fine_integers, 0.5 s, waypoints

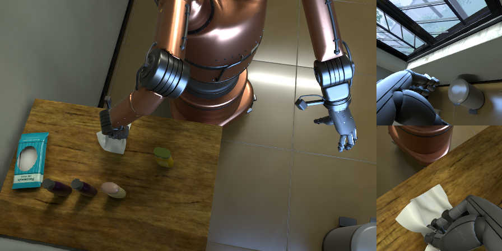R 123 -550 41, -54 -48 -69, 37 60 -70, 0, tips 12 28 104, 18 39 104, 4 38 105, -11 38 102. L 607 -63 292, 0 0 -100, -100 0 0, 81, tips 13 10 103, 18 -89 104, 3 -89 105, -11 -90 102. Camera 628 -536 1131, -30 19 -93, 58 81 -2
12304,-55022,4081,-8106,-24440,9454,0,1232,2839,10417,1843,3873,10439,415,3778,10528,-1061,3846,10168,60659,-6262,29223,-22215,22210,9,8060,1259,1027,10332,1776,-8898,10428,338,-8947,10526,-1057,-9014,10208

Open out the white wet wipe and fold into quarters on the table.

13014,-54535,3883,-7378,-22377,11812,0,1490,5155,9436,1513,2456,9732,419,3040,10091,-1061,3924,10167,60659,-6278,29226,-22215,22214,3,8060,1259,1027,10332,1776,-8898,10428,338,-8947,10526,-1057,-9014,10208
